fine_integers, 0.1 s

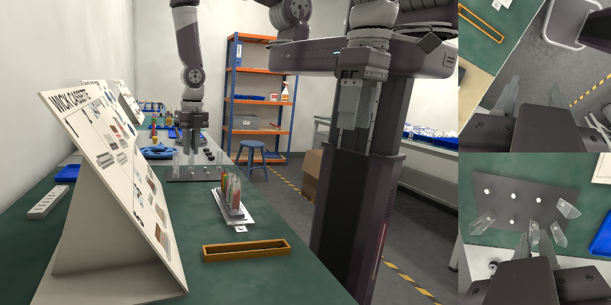R 344 -279 76, 0 0 -100, 100 -4 0, 18. L 267 191 232, 0 0 -100, -100 -8 0, 50. Base. Camera 746 456 284, -58 -78 -24, -81 59 6
34442,-27850,7614,-22636,-21751,-12,1776,26732,19100,23213,-23099,21268,10,5025,0,0,0

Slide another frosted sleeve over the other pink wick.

34488,-27803,9925,-22720,-21643,-1,1492,26727,19112,23212,-23106,21274,-6,5025,1,-2,0
